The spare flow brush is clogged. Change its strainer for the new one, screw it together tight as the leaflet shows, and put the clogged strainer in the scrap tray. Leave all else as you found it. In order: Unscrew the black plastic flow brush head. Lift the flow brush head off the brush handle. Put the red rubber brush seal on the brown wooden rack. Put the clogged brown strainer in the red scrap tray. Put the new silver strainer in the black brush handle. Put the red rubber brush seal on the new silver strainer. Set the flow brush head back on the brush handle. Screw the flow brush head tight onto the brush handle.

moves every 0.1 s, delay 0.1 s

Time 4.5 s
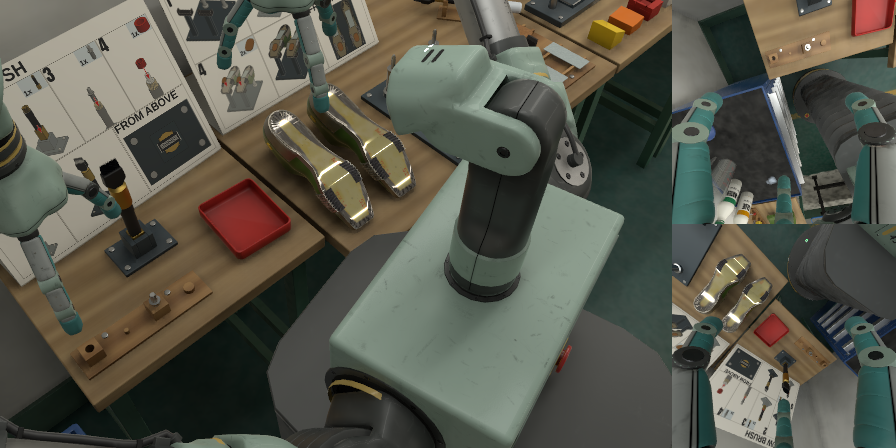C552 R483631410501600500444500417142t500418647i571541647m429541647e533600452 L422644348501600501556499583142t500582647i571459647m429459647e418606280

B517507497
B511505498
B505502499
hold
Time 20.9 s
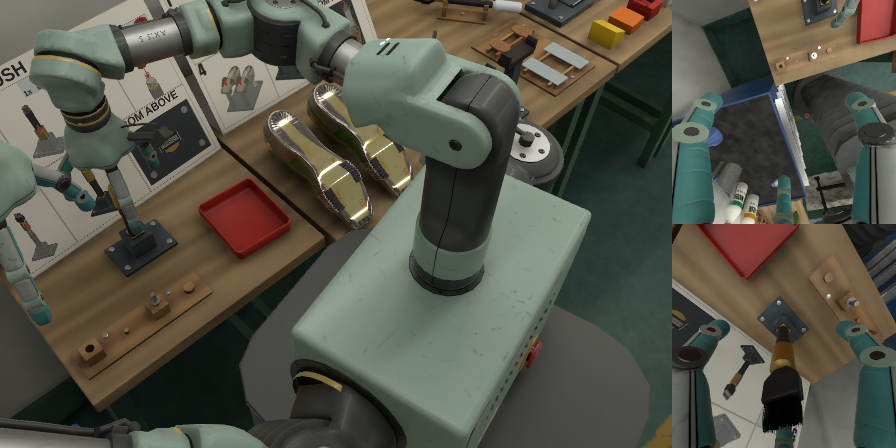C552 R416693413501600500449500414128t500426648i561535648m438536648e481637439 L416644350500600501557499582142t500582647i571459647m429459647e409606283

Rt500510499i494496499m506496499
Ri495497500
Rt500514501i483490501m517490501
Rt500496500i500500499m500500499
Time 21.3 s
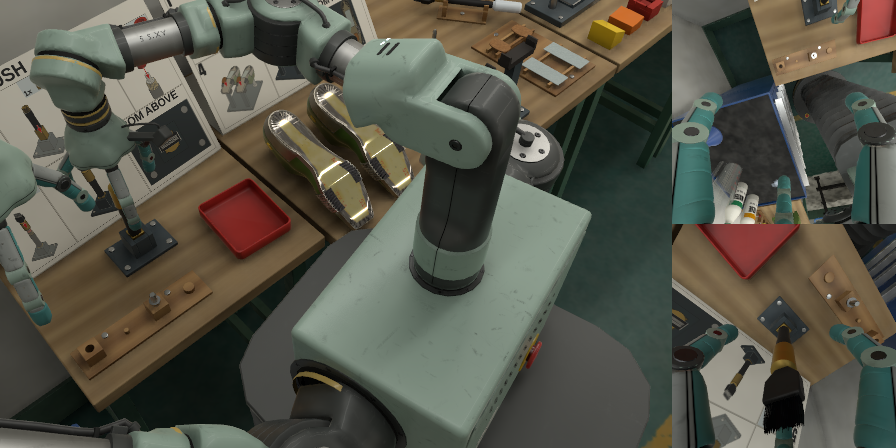C552 R416693413501600500449500414109t500438647i554531648m446531647e481637439 L416644350500600501557499582142t500582647i571459647m429459647e409606283

Rt500498500i501501499m499501499
Rt500497500i498499499m503498499
Rt500514500i481489498m520488498
R502499501t500505500i497498500m504498500
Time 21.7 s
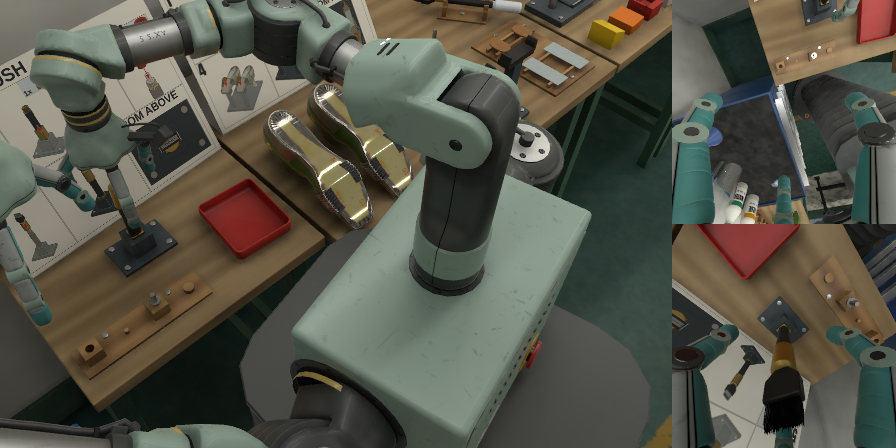C552 R416693413501600500449500414105t500436647i551529647m449529647e481637439 L416644350500600501557499582142t500582647i571459647m429459647e409606283

Rt500511499i495497500m505497500
Rt500507499i494496500m506497500
Ri490494500m510494500
Rt500507500i490494500m510494500
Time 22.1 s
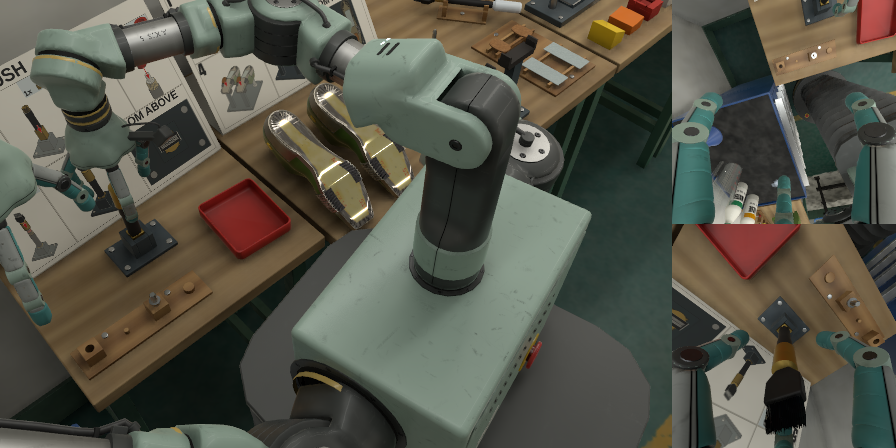C552 R416693413501600500449500414079t500449647i540523647m460523647e481637439 L416644350500600501557499582142t500582647i571459647m429459647e409606283

Rt500511500i495497500m504497500
Rt500512500i495497500m505497500
Rt500503500i495497499m505498499
Rt500511497i481489494m519489494
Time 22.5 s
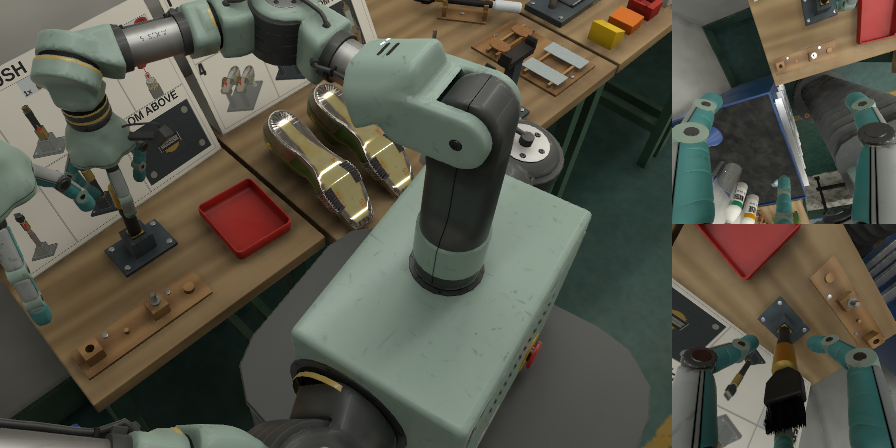C552 R416693413501600500449500414060t500461647i532519647m468518647e481637440 L416644350500600501557499582142t500582647i571459647m429459647e409606283

Rt500502500i498499500m502499500
Rt500513497i488493496m512493496
Rt500499501i503502502m497502502
R502499501t500503501m499501502
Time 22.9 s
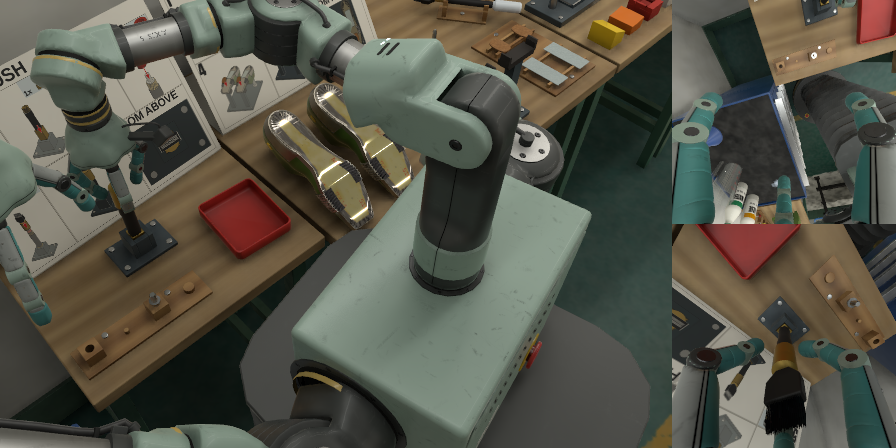C552 R416693413501600500449500414039t500469645i522513644m478513644e481637440 L416644350500600501557499582142t500582647i571459647m429459647e409606283

Rt500499501i502501502m498501502
Rt500513496i486492494m514492494
Rt500501500i500500501m500499500
Rt500501501i504502501m496502501
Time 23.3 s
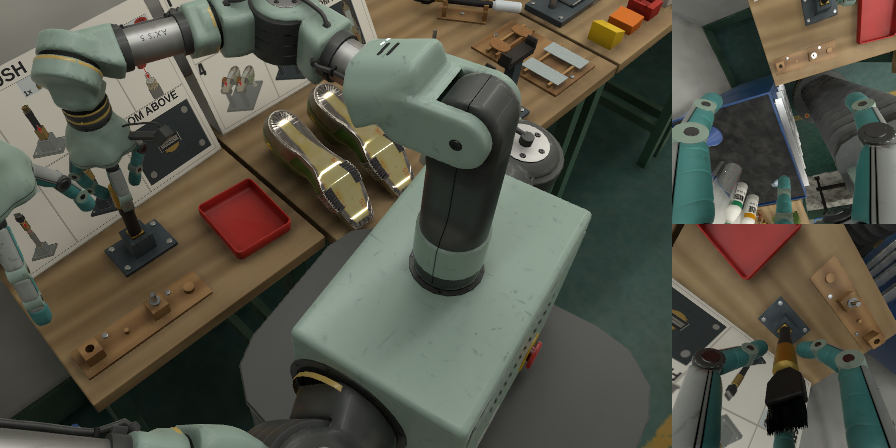C552 R416693413501600500449500414029t500474644i518510644m482510644e481637440 L416644350500600501557499582142t500582647i571459647m429459647e409606283

Ri509506503m491506503
Rt500499501i505503501m495504502
Rm498501501
hold
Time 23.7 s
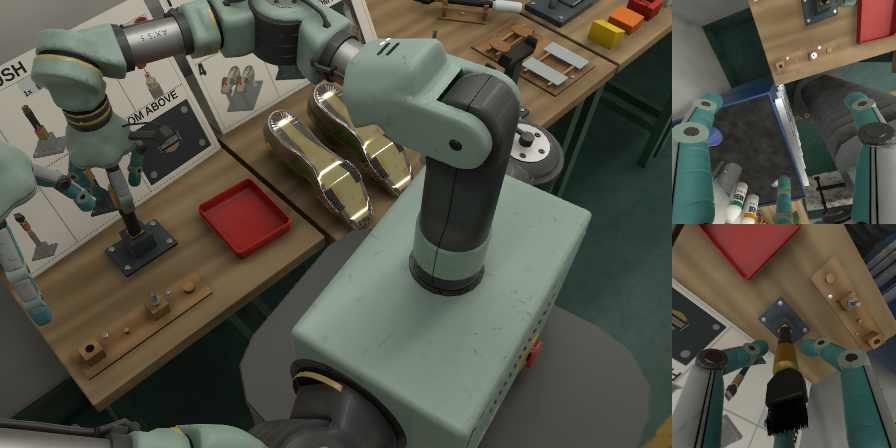C552 R416693413501600500449500414042t500471647i525515646m474514647e481637440 L416644350500600501557499582142t500582647i571459647m429459647e409606283

hold
hold
hold
R501500500
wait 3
Rt500502500i498499500m503499500
Rt500505500i496498500m505497500
hold
